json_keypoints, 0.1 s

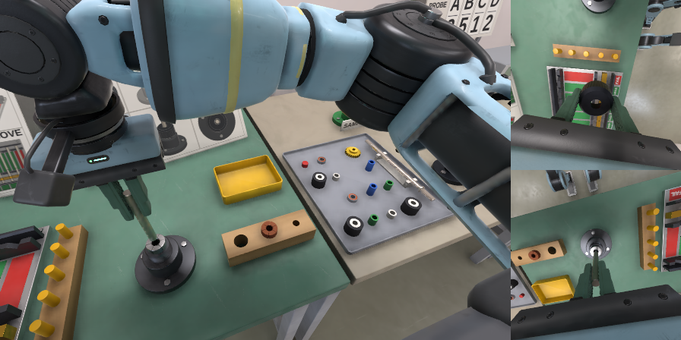R 457 56 967, 0 0 -100, 0 100 0, 11. L 444 281 983, 0 0 -100, -99 14 0, 52. Base. Camera 217 -27 1231, 67 -24 -70, -34 -94 0
{"right": {"points": [457.1, 56.0, 1087.1, 456.9, 40.1, 967.1, 456.9, 71.2, 967.0]}, "left": {"points": [444.1, 281.0, 1103.3, 408.3, 286.1, 983.3, 480.0, 275.8, 983.3]}, "base": [0.0, 0.0, 0.000]}

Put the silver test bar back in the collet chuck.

{"right": {"points": [457.1, 56.3, 1083.1, 457.2, 46.5, 963.1, 457.2, 66.5, 963.1]}, "left": {"points": [444.0, 280.5, 1104.2, 412.9, 284.9, 984.2, 475.1, 276.0, 984.2]}, "base": [-0.1, 0.0, 0.000]}
